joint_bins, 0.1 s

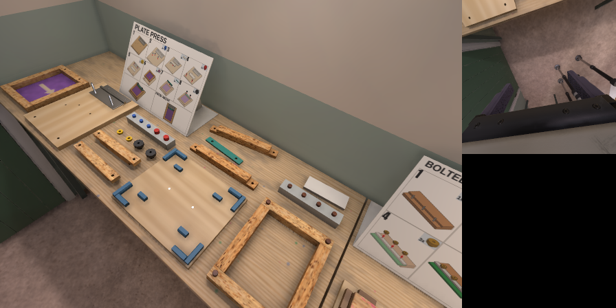R joints -5 116 -71 85 -64 109 -81, 532 398 310, 0 0 -100, 0 -100 0, 110. Torso joints 605. Base. Camera 669 -322 644, 55 38 -74, 64 -76 8

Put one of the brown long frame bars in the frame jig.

128 128 128 128 128 128 129 255 128 141 125 128
